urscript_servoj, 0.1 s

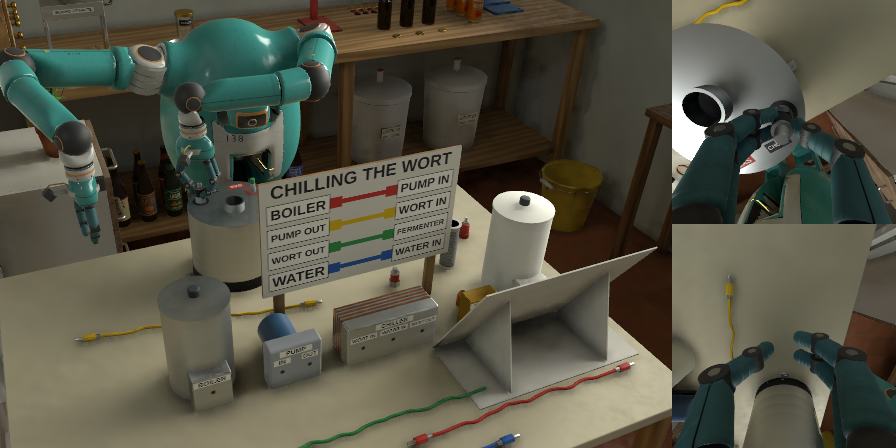R joints 79 99 -79 105 -78 77 18, 391 -454 973, 0 0 -100, -100 -9 0, 21, tips 0 -20 146, 12 19 147, -12 18 146. L joints 107 3 -71 72 -86 92 -34, 343 -195 1002, 0 0 -100, -59 -81 0, 12, tips 0 15 145, 12 -14 146, -12 -15 147. Torso joints 485. Base. Camera 1815 -509 1877, -76 35 -55, 40 91 2
servoj([1.3832, 1.7238, -1.3781, 1.8308, -1.3660, 1.3465, 0.3075]) # right
rq_move(212) # right
set_thumb([0.000, -0.020, 0.146]) # right
set_index([0.012, 0.019, 0.147]) # right
set_middle([-0.012, 0.018, 0.146]) # right
servoj([1.8657, 0.0442, -1.2348, 1.2629, -1.5065, 1.6009, -0.6016]) # left
rq_move(230) # left
set_thumb([0.000, 0.015, 0.145]) # left
set_index([0.012, -0.014, 0.146]) # left
set_middle([-0.012, -0.015, 0.147]) # left
set_torso([0.485])
set_base([0.000, 0.000, 0.0000])

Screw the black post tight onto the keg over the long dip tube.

set_thumb([0.000, -0.020, 0.145]) # right
servoj([1.8605, 0.0439, -1.2320, 1.2696, -1.5126, 1.6034, -1.0576]) # left
rq_move(255) # left
set_thumb([0.000, 0.001, 0.139]) # left
set_index([0.012, -0.004, 0.142]) # left
set_middle([-0.012, -0.002, 0.142]) # left
set_base([0.000, 0.000, -0.0001])
